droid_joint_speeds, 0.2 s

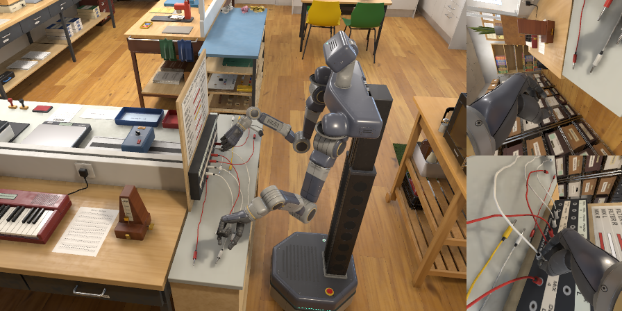R joints -7 16 7 102 31 -74 -93, 545 -107 107, 67 -10 -73, 14 99 0, 1, tips 13 36 124, 17 59 125, 7 45 63, -10 43 56, -22 42 51. L joints 52 28 0 103 25 -81 -81, 444 562 186, 25 66 -71, -93 36 0, 12, tips 15 -27 124, 15 -67 125, 6 -43 74, -10 -40 66, -22 -39 60. Torso joints 664. Base. Camera 316 1390 1222, 9 -79 -61, -99 -11 -1

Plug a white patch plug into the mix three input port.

[-0.01, -0.07, -0.01, 0.07, 0.00, 0.00, 0.01, 1.00, 0.000, 0.015, -0.004, -0.003, -0.011, 0.000, 0.000, 0.000, 0.000, 0.000, 0.000, 0.000, 0.000, 0.000, 0.000, 0.00, 0.00, 0.00, 0.00, 0.00, 0.00, 0.00, 0.87, 0.000, 0.000, 0.000, 0.000, 0.000, 0.000, 0.000, 0.000, 0.000, 0.000, 0.000, 0.000, 0.000, 0.000, 0.000, 0.000, 0.000, 0.000, 0.00]
